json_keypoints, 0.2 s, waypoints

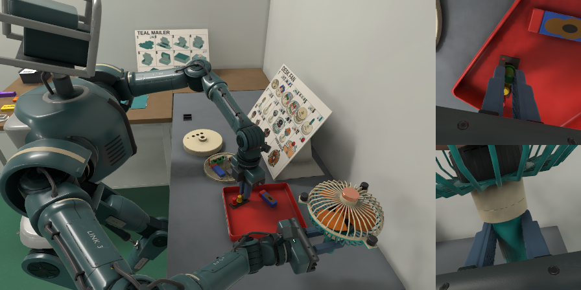R 643 -280 127, 99 13 1, 13 -99 -1, 29. L 481 -43 41, -1 0 -100, 44 -90 -1, 10. Base. Camera 332 -642 673, 8 80 -59, 100 -10 1
{"right": {"points": [523.7, -295.3, 125.0, 639.7, -256.1, 126.8, 645.8, -304.3, 126.3]}, "left": {"points": [482.1, -43.1, 161.2, 488.2, -56.4, 41.1, 474.7, -29.1, 41.3]}, "base": [0.0, 0.0, 0.000]}

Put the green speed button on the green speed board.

{"right": {"points": [523.3, -295.2, 125.9, 641.1, -270.1, 127.9, 643.6, -290.0, 127.6]}, "left": {"points": [480.8, -40.0, 193.2, 484.8, -48.7, 73.1, 475.9, -30.8, 73.2]}, "base": [-0.1, 0.1, 0.000]}
